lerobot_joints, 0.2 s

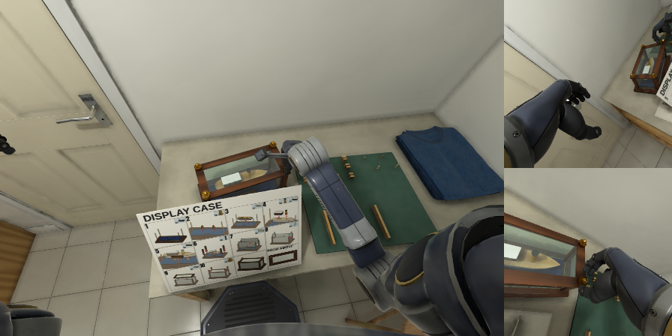R joints 52 19 -71 107 -2 -81 34, 481 -178 985, 0 0 -100, 98 -19 0, 28, tips 15 25 124, 24 69 126, 6 68 125, -10 40 63, -21 39 59. L joints 94 67 -45 101 99 -94 -28, 378 412 1259, 18 -11 -98, -85 49 -21, 66, tips 15 -6 125, 21 -87 125, 4 -87 125, -12 -88 122, -27 -89 109. Torso joints 728. Base. Head -9 56. Camera 103 -9 1577, 54 -8 -83, -15 -99 0
{"right_j1.pos": 52.0, "right_j2.pos": 18.5, "right_j3.pos": -70.5, "right_j4.pos": 106.7, "right_j5.pos": -2.2, "right_j6.pos": -80.9, "right_j7.pos": 33.5, "right_grip.pos": 29, "right_thumb_x.pos": 15.0, "right_thumb_y.pos": 25.4, "right_thumb_z.pos": 124.5, "right_index_x.pos": 23.8, "right_index_y.pos": 69.5, "right_index_z.pos": 125.6, "right_middle_x.pos": 6.5, "right_middle_y.pos": 67.7, "right_middle_z.pos": 125.5, "right_ring_x.pos": -10.0, "right_ring_y.pos": 40.0, "right_ring_z.pos": 63.4, "right_little_x.pos": -21.4, "right_little_y.pos": 39.2, "right_little_z.pos": 58.8, "left_j1.pos": 94.4, "left_j2.pos": 67.2, "left_j3.pos": -45.0, "left_j4.pos": 101.4, "left_j5.pos": 99.1, "left_j6.pos": -94.2, "left_j7.pos": -27.6, "left_grip.pos": 69, "left_thumb_x.pos": 15.2, "left_thumb_y.pos": -6.4, "left_thumb_z.pos": 124.8, "left_index_x.pos": 21.5, "left_index_y.pos": -87.2, "left_index_z.pos": 125.4, "left_middle_x.pos": 4.1, "left_middle_y.pos": -87.4, "left_middle_z.pos": 125.4, "left_ring_x.pos": -12.4, "left_ring_y.pos": -87.7, "left_ring_z.pos": 121.6, "left_little_x.pos": -27.1, "left_little_y.pos": -88.7, "left_little_z.pos": 109.3, "t1.pos": 728.3, "forward.pos": 0.0, "left.pos": 0.0, "turn_left.pos": 0.0, "pan.pos": -8.5, "tilt.pos": 56.5}

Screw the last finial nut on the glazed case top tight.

{"right_j1.pos": 52.1, "right_j2.pos": 18.4, "right_j3.pos": -70.5, "right_j4.pos": 106.7, "right_j5.pos": -2.2, "right_j6.pos": -80.8, "right_j7.pos": 33.5, "right_grip.pos": 27, "right_thumb_x.pos": 15.4, "right_thumb_y.pos": 26.6, "right_thumb_z.pos": 124.5, "right_index_x.pos": 23.7, "right_index_y.pos": 67.6, "right_index_z.pos": 125.1, "right_middle_x.pos": 6.4, "right_middle_y.pos": 66.7, "right_middle_z.pos": 125.6, "right_ring_x.pos": -10.0, "right_ring_y.pos": 40.0, "right_ring_z.pos": 65.4, "right_little_x.pos": -21.3, "right_little_y.pos": 39.2, "right_little_z.pos": 59.7, "left_j1.pos": 94.4, "left_j2.pos": 67.1, "left_j3.pos": -45.0, "left_j4.pos": 101.4, "left_j5.pos": 99.1, "left_j6.pos": -94.2, "left_j7.pos": -27.6, "left_grip.pos": 69, "left_thumb_x.pos": 15.2, "left_thumb_y.pos": -6.4, "left_thumb_z.pos": 124.8, "left_index_x.pos": 21.5, "left_index_y.pos": -87.0, "left_index_z.pos": 125.4, "left_middle_x.pos": 4.1, "left_middle_y.pos": -87.7, "left_middle_z.pos": 125.3, "left_ring_x.pos": -12.1, "left_ring_y.pos": -88.1, "left_ring_z.pos": 121.6, "left_little_x.pos": -27.5, "left_little_y.pos": -89.7, "left_little_z.pos": 109.0, "t1.pos": 728.3, "forward.pos": 0.0, "left.pos": 0.1, "turn_left.pos": 0.0, "pan.pos": -8.5, "tilt.pos": 56.5}
